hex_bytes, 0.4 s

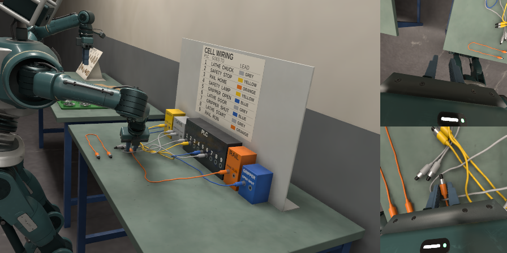R -189 557 1389, -17 87 46, 94 0 35, 20. L -483 258 1716, 0 100 0, 47 0 -88, 28. Base. Camera 572, 3 29 96, 99 -11 0

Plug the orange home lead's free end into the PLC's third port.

8047FF7FA800800800FFF800800800800800800BF1800800800
